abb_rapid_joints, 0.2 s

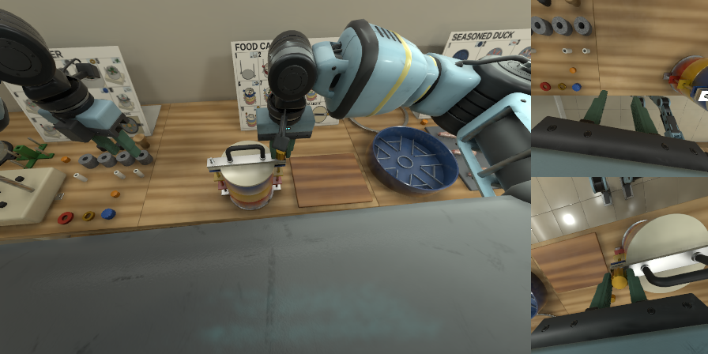R joints 106 26 -83 111 88 -97 -94, 418 -72 199, 0 0 -100, 3 100 0, 26. L joints 110 60 -81 115 94 -98 41, 436 292 233, 0 0 -100, -24 -97 0, 43. Torso joints 457. Base. Head -6 60. Camera 148 -7 556, 49 -5 -87, -10 -99 0
T_ROB_R: MoveAbsJ [105.8,26.3,-82.6,110.9,88.0,-96.6,-94.2], vmax, fine, tool0;
T_ROB_R: g_MoveTo 26.2;
T_ROB_L: MoveAbsJ [110.1,60.0,-81.4,114.9,93.6,-97.6,41.3], vmax, fine, tool0;
T_ROB_L: g_MoveTo 42.8;
Set_torso [456.8];
Set_base [0.0,0.0,0.0];
Set_head [-5.8,60.2];

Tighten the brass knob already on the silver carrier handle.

T_ROB_R: MoveAbsJ [105.3,26.2,-82.3,110.9,87.6,-96.9,-80.2], vmax, fine, tool0;
T_ROB_R: g_MoveTo 0.4;
Set_base [0.0,0.1,0.0];
Set_head [-5.7,60.2];
